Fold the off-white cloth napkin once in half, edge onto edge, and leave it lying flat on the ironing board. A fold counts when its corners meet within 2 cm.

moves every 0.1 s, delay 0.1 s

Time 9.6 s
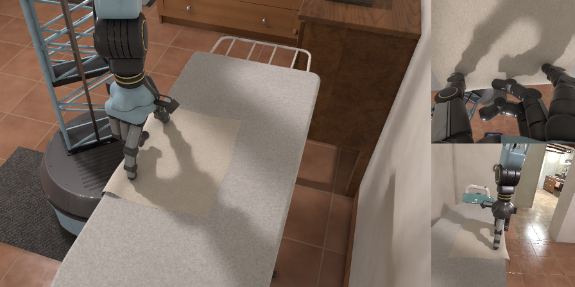C546 R455676417501600500455500411060t500405675i530587677m500488658r470475619e437502459

Re518501509
Re519501509
Re519501509
Re519501508
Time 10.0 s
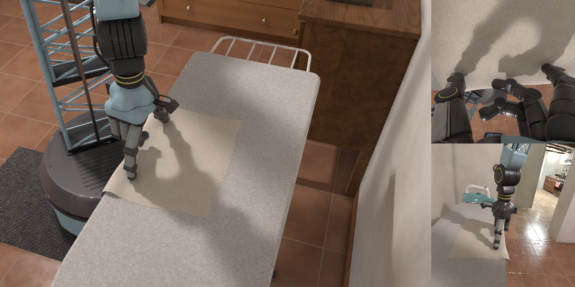C546 R454676417501600500455500411060t500404674i530586677m500488658r470475619e431502456

Re519501508
Re520501508
Re520501508
Re520501507
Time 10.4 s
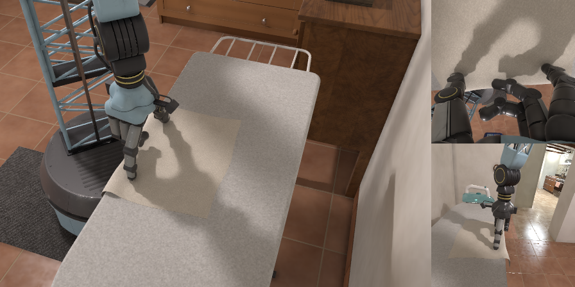C546 R454676417501600499455500411060t500404674i530586677m500488658r470475619e424502453

Re520501506
R496506500e520501506
Re520501506
Re519501505
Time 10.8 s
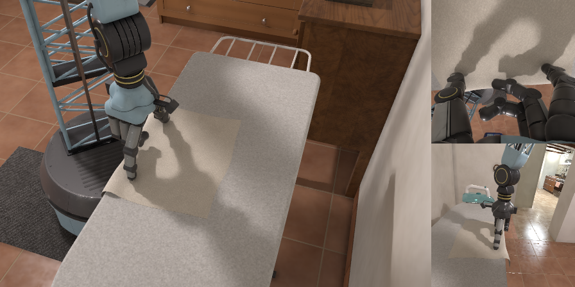C546 R454676417501600500455500411060t500404674i530586677m500488658r470475619e418503451

Re519501504
Re519501504
Re518502503
Re517502502
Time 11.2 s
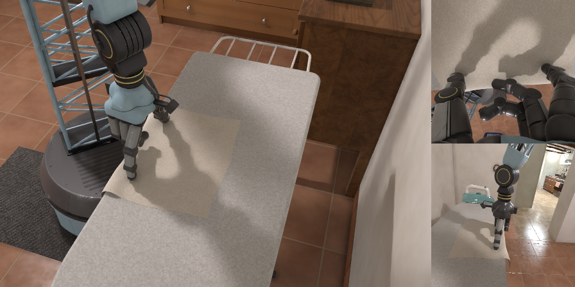C546 R454677417501600500455500411060t500404674i530586677m500488658r470475619e412503448

Re516502501
Re515503500
Re515503500
R495504500500500500500e513501501
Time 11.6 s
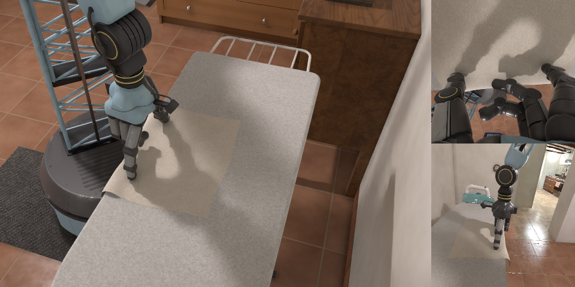C546 R454677417501600500455500411060t500404674i530586677m500488658r470475619e404505445

R493496501499500496500e509491509
R488487502498501492500e503482518
R480485505496501489500e495477522
R473488506496501486500e489479521
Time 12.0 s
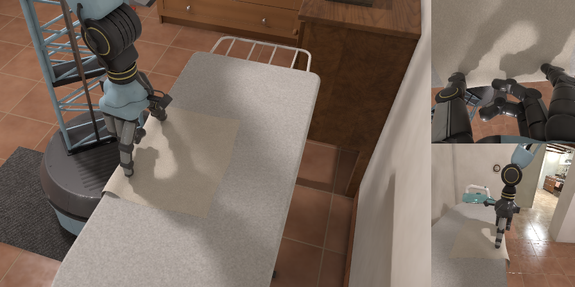C546 R452674418507600498454501411058t500406675i530585678m500488658r470475619e394504446

R467496507496500485500e487484516
R462504508495500484500e486491511
R462514510496500483500e492500502
R467523509496500481500e502509491
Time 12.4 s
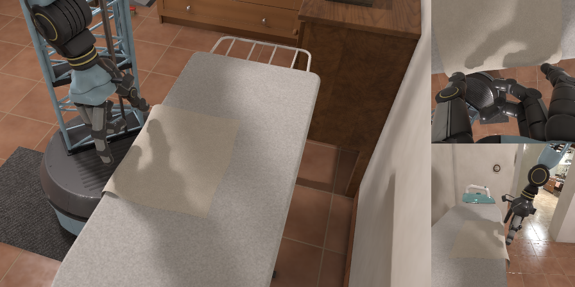C546 R440671421527596489454503411058t500407676i530585678m500488658r470475619e371502450

R475529505495500481500e513518479
R482533503495500482500e523526470
R487535501495500482500e529534464
R493534500495500483500e528540463
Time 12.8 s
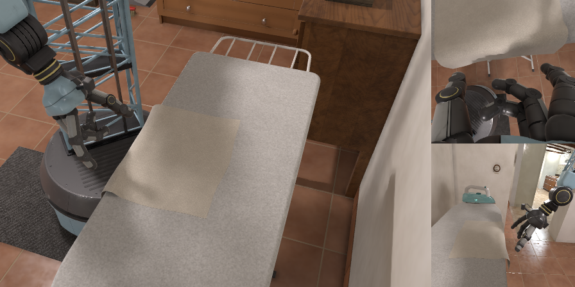C546 R430682425552583482455509411058t500407676i530585678m500488658r470475619e356515443

R499531498495500484500e526544464
R504529496494501483500e526548465
R509527495494501482500e525552468
R515523493494501482500e514553474
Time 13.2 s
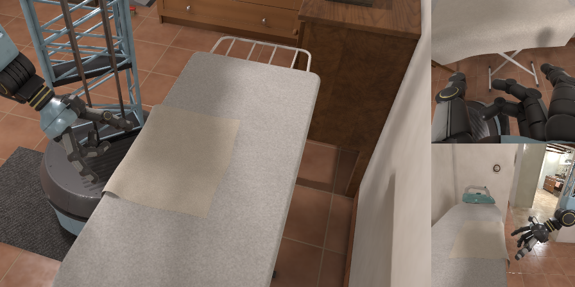C546 R430695425571566476458513410058t500407676i530585678m500488658r470475619e356538429

R520519491494501481500
R524513490494501481500
R527508489494501481500
R528502489494501482500
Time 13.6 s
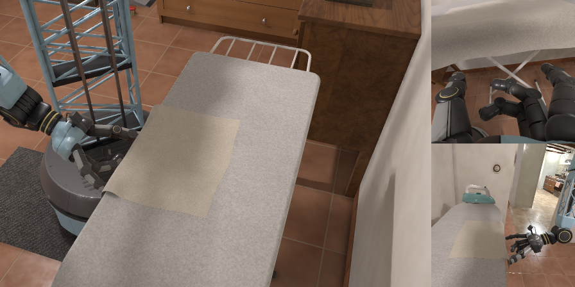C546 R438703423586543472462516409058t500407676i530585678m500488658r470475619e353563421

R524497490494501484500
R514491493496501490500
R504487497
R498489499
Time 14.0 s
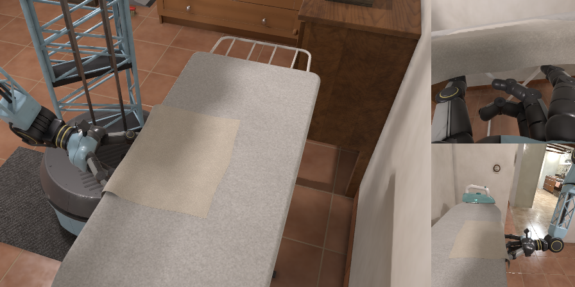C546 R449701419593522469465517408058t500407676i530585678m500488658r470475619e350577420

R496495499
R493499500
R491499501500500499500
R489497502
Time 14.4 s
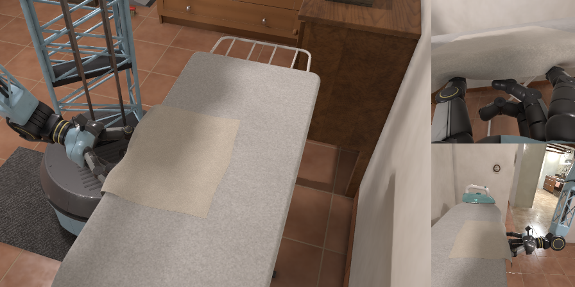C546 R447697420592522469465517408058t500407676i530585678m500488658r470475619e348574421

R488494502
R489490501
R491485500
R495480500501500501500
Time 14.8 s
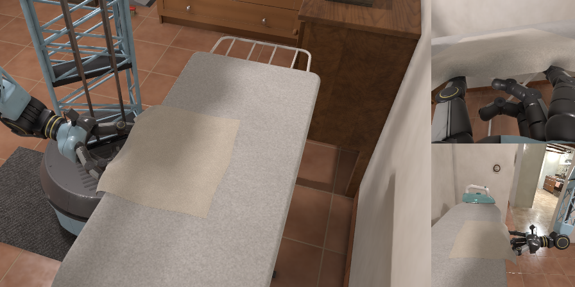C546 R443694421593521469465517408058t500407676i530585678m500488658r470475619e345570422

R498475499501500503500
R500473498502500507500
R501473497503500510500
R505473497504500512500e529436514
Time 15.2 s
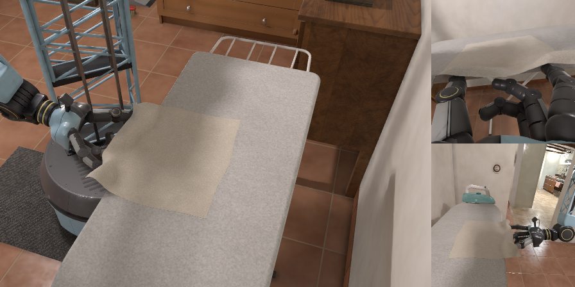C546 R441683421591527469464517408058t500407676i530585678m500488658r470475619e347555426

R507476496504500512500e524440518
R503486497503499508500e522460512
R501496497
hold
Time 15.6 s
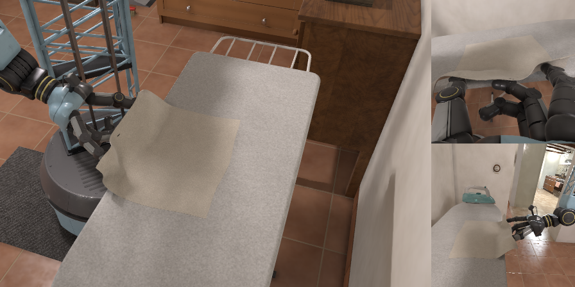C546 R443674421585544471461515409058t500407676i530585678m500488658r470475619e351534433

hold
hold
R499501498
hold
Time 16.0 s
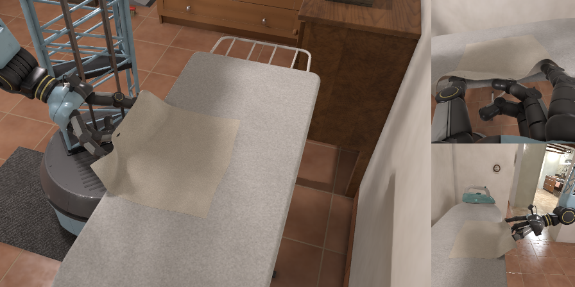C546 R444674421585544472462516409058t500407676i530585678m500488658r470475619e351533433

hold
hold
hold
hold
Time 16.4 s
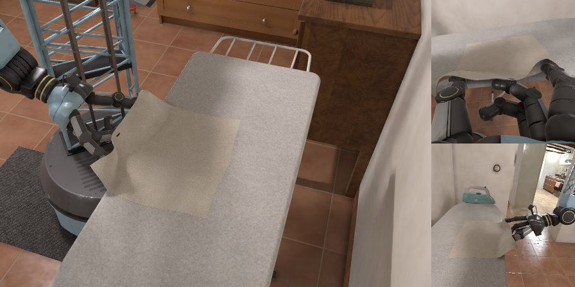C546 R443674421585544472462516409058t500407676i530585678m500488658r470475619e351533433

hold
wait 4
R505494495502501506500
R512489493504500513500
R517489494505500516500
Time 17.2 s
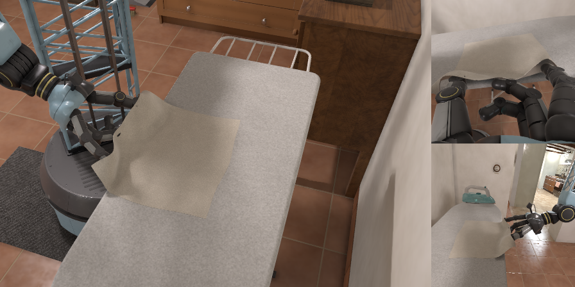C546 R445672420582550472460515409058t500407676i530585678m500488658r470475619e354530434

R517493492506500517500
R517497491506500518500
R519499491505500518500
R518499491506500518500
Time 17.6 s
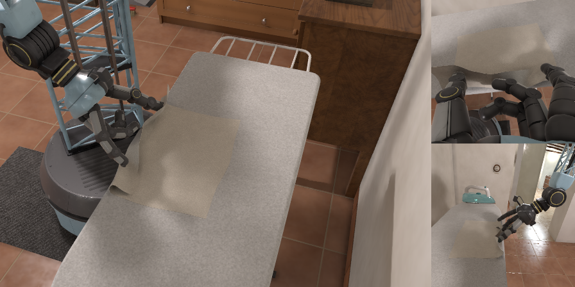C546 R452670418567571478457512410058t500407676i530585678m500488658r470475619e371512441

R516498491506500518500
R511498493506500519500
R508499495506500519500
R504499496507500519500
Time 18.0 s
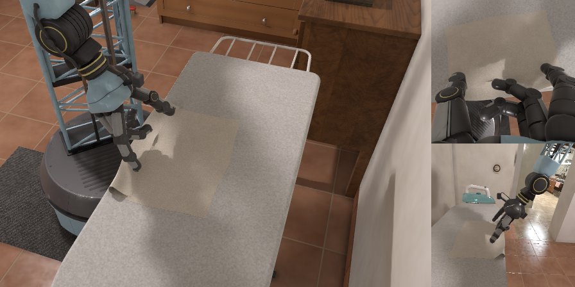C546 R458670416545588484455507411058t500407676i530585678m500488658r470475619e381504446

R500499496507500518500e533495502
R499499498507499517500e546492502
R502499499506499515500
R500499499504499511500
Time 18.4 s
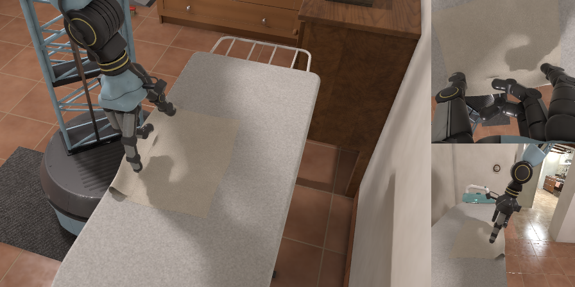C546 R459669416521597493454504411058t500407676i530585678m500488658r470475619e378506445

R498499498502500507500
R499500498501500504500
hold
R499502498
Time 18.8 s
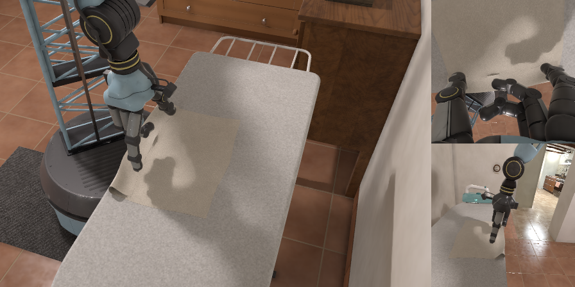C546 R459669416512599496454502411058t500407676i530585678m500488658r470475619e383506444

hold
hold
R490504503501499501500
R477508509501498503500e527492506
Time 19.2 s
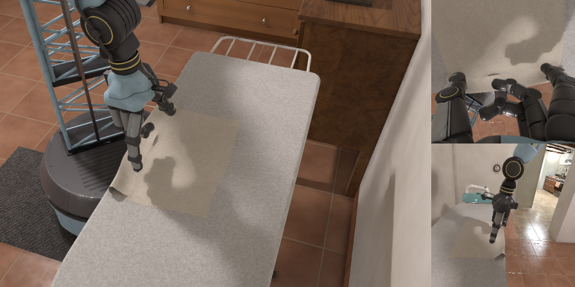C546 R458669416512599496454502411058t500407676i530585678m500488658r470475619e384506444

R478513508501498503500
R489517502
R498517499
R499513498
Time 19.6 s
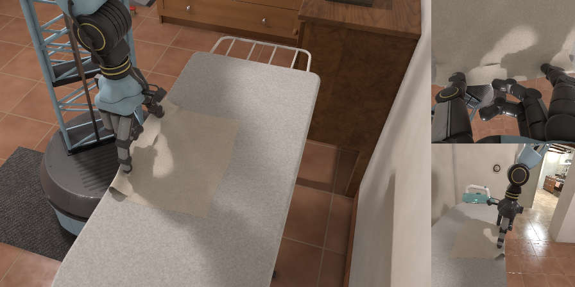C546 R452675419509600497456501410058t500407676i530585678m500488658r470475619e383507443

R499507499
R499504499500500500500
R502504497
R508504496
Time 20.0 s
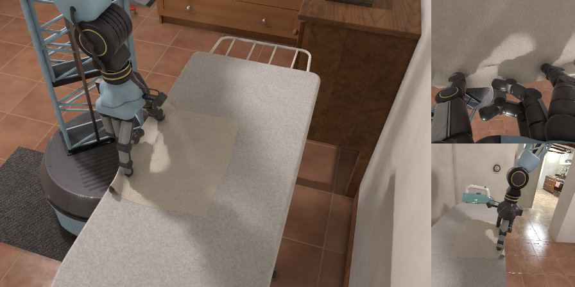C546 R452677419510599497456502410058t500406675i530585678m500488658r470475619e385509442

R516504494
R522503492
R525503491
R526503490e547503499
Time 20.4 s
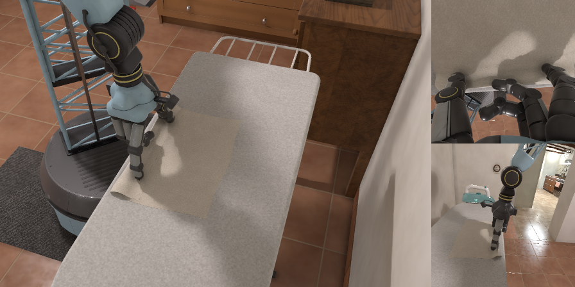C546 R459677417510599497456502410059t500406675i530586677m500488658r470475619e388510440

R526503490e546504499
R525503491e547503499
R526503491e547503499
R526503491
